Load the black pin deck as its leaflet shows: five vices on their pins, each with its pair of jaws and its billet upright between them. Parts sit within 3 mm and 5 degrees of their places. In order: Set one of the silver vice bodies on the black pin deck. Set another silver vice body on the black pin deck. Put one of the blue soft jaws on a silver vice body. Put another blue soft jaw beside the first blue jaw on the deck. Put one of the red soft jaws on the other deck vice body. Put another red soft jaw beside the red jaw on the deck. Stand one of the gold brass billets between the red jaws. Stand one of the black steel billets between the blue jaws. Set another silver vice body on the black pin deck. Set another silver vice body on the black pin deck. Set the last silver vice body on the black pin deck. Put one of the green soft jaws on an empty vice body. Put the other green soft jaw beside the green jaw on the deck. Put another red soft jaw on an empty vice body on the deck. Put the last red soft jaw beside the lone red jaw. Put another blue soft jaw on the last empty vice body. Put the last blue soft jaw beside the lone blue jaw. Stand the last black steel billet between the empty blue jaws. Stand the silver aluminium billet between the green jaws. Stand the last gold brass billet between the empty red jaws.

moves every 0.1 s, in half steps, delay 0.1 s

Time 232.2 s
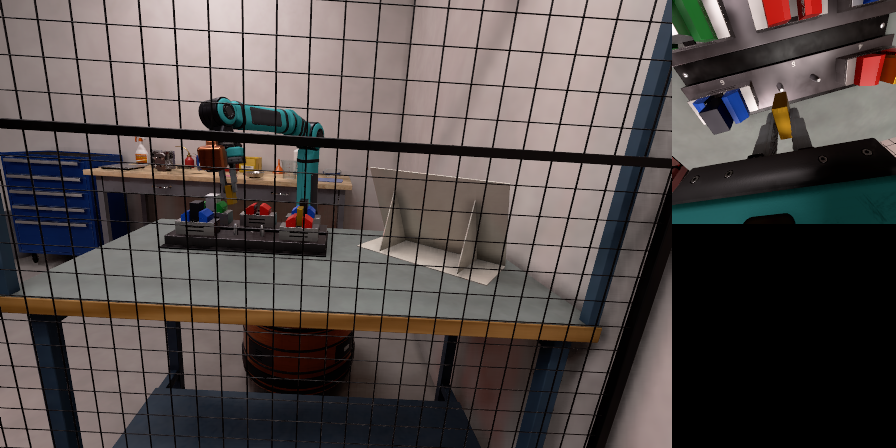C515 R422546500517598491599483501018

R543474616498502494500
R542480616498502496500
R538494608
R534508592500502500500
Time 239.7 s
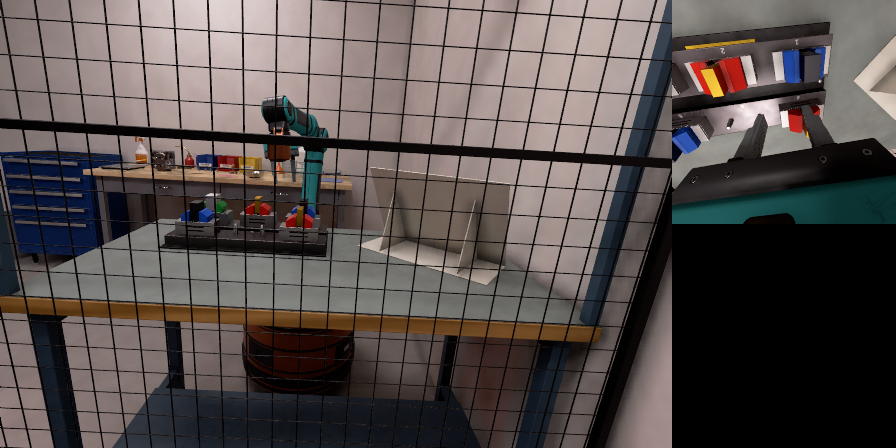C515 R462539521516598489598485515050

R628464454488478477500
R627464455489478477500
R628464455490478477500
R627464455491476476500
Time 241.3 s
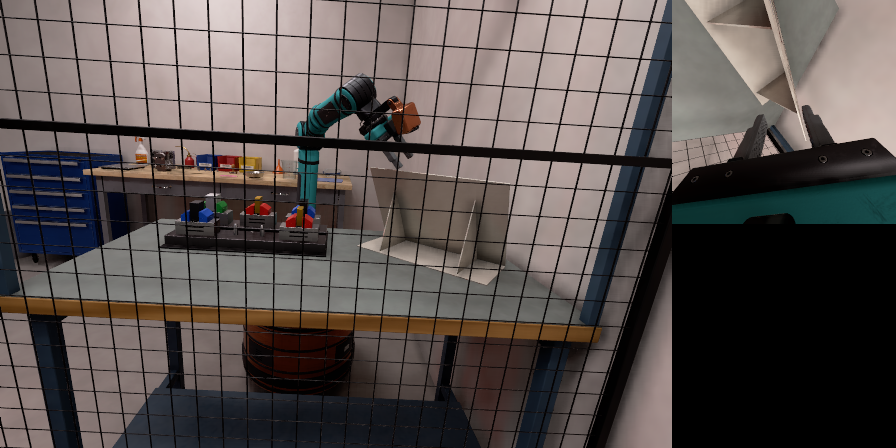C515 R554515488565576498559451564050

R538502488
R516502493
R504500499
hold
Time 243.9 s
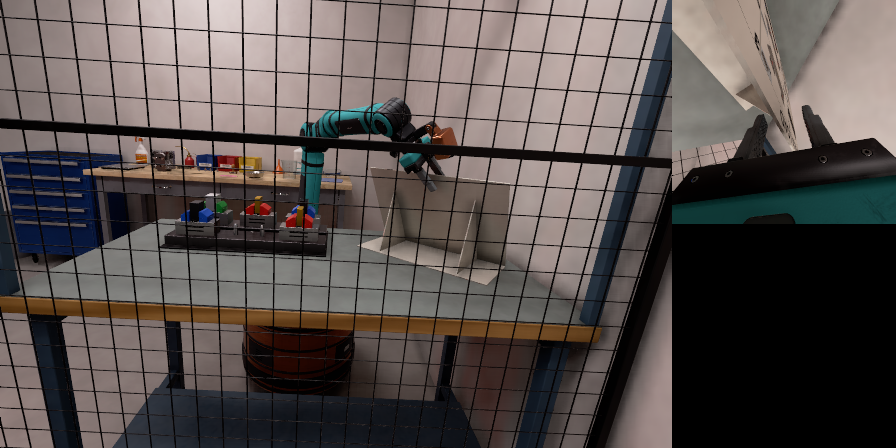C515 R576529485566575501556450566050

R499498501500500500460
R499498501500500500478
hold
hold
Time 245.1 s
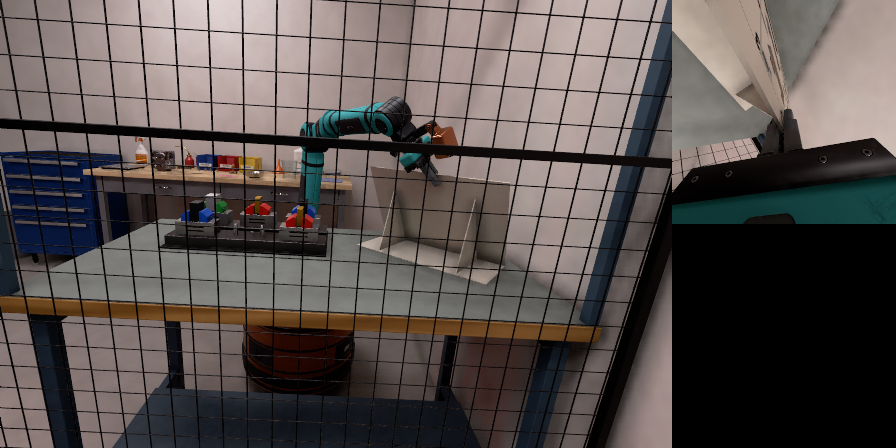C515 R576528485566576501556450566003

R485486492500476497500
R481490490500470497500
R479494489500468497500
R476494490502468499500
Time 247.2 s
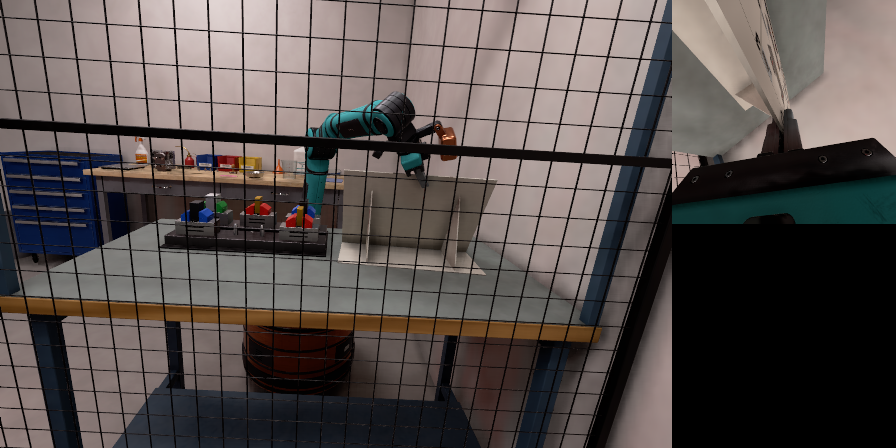C515 R565529480554575539508450586003

R498498502500500500535
hold
hold
hold
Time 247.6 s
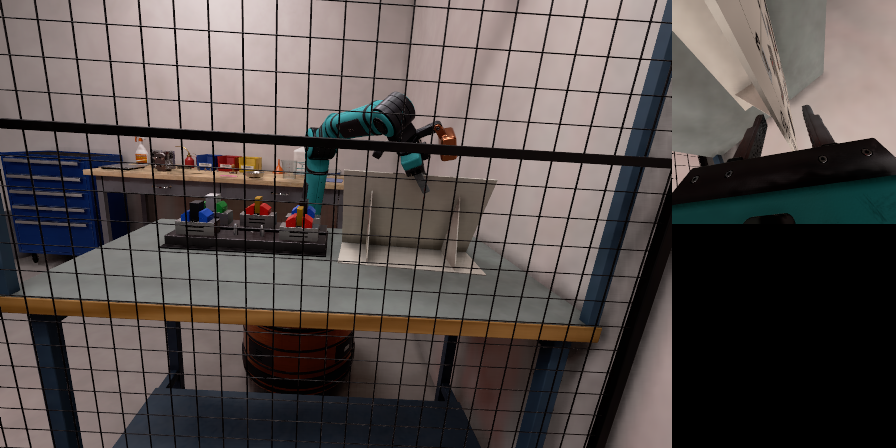C515 R565529480554575539508450586050

R496494501
R492486497
R483474490
R472462484
R465452478
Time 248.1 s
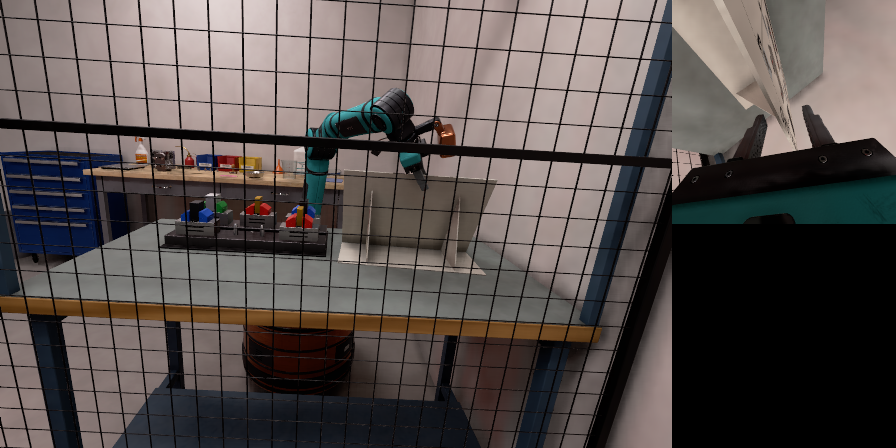C515 R563527478554575539508450586050

R463448477
R467452480
R474462485
R483476492
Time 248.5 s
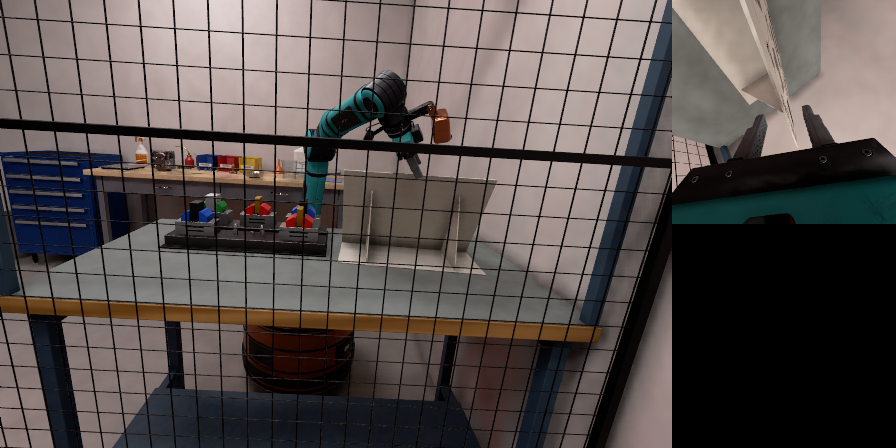C515 R556517474554575539508450586050

hold
hold
hold
hold
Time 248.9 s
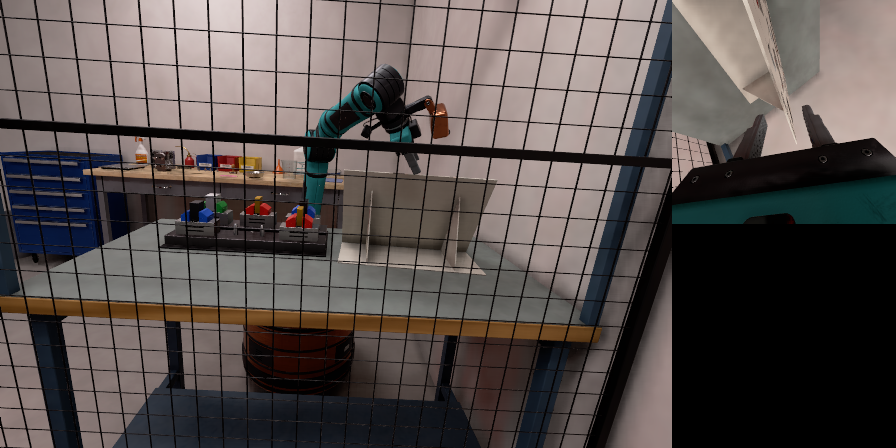C515 R555516473554575539508450586050

hold
hold
hold
hold
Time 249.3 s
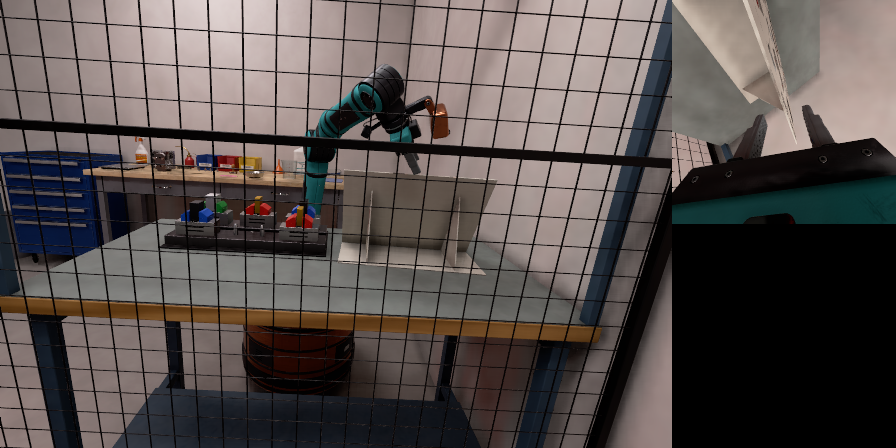C515 R555516473554575539508450586050

hold
hold
hold
hold
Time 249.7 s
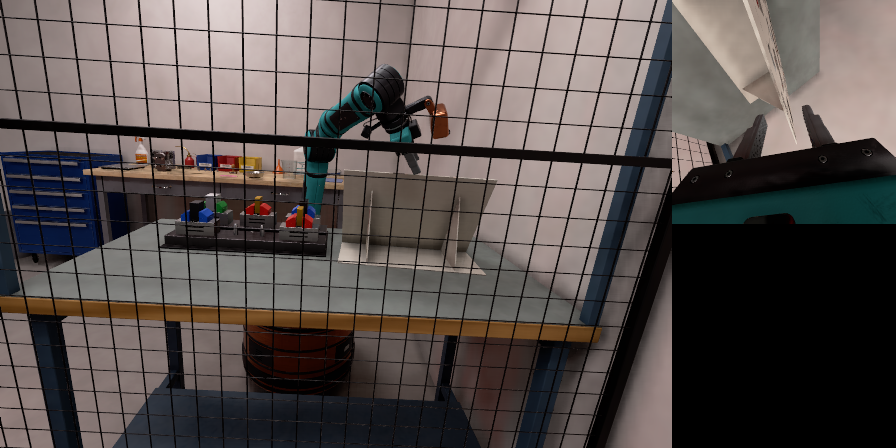C515 R555516473554575539508450586050

done
